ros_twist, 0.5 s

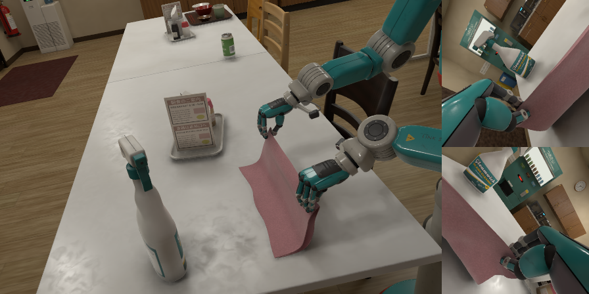R 401 -173 97, 37 2 -93, 93 2 37, 0, tips 10 17 82, 13 28 81, 2 27 83, -8 28 81, -18 30 72. L 392 70 96, 37 1 -93, -93 -2 -37, 0, tips 10 -18 82, 13 -28 81, 4 -28 82, -8 -29 81, -18 -30 72. Camera 541 549 531, -4 -85 -52, -98 14 -15

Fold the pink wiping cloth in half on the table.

right_twist: {linear: {x: -0.105, y: -0.004, z: -0.104}, angular: {x: -0.01, y: -0.10, z: 0.00}}
right_gripper: {position: 0.000}
right_thumb: {thumb_x: 0.000, thumb_y: 0.000, thumb_z: 0.000}
right_index: {index_x: 0.000, index_y: 0.000, index_z: 0.000}
right_middle: {middle_x: 0.000, middle_y: 0.000, middle_z: 0.000}
right_ring: {ring_x: 0.000, ring_y: 0.000, ring_z: 0.000}
right_little: {little_x: 0.000, little_y: 0.000, little_z: 0.000}
left_twist: {linear: {x: -0.107, y: -0.004, z: -0.103}, angular: {x: 0.00, y: -0.10, z: 0.00}}
left_gripper: {position: 0.000}
left_thumb: {thumb_x: 0.000, thumb_y: 0.000, thumb_z: 0.000}
left_index: {index_x: 0.000, index_y: 0.000, index_z: 0.000}
left_middle: {middle_x: 0.000, middle_y: 0.000, middle_z: 0.000}
left_ring: {ring_x: 0.000, ring_y: 0.000, ring_z: 0.000}
left_little: {little_x: 0.000, little_y: 0.000, little_z: 0.000}
